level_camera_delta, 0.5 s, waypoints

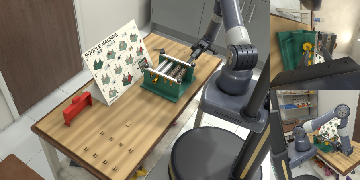R 323 909 1211, -58 6 -81, 26 -93 -26, 44. Base. Camera 1791, 1 69 73, 100 -1 0

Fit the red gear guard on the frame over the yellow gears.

R422441471558488529518 B500500500
